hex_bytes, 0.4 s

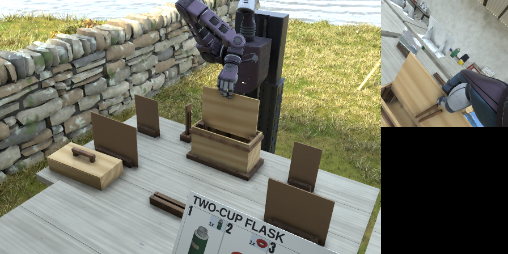R 151 605 1314, -4 99 -12, -35 -13 -93, 0, tips 13 32 103, 18 45 105, 2 43 105, -10 40 102, -23 39 90. Base. Camera 893, 0 49 87, 100 -1 0

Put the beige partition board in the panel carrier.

8057E9965800800800FFF800800800800800800800800800800800800800800800800800800
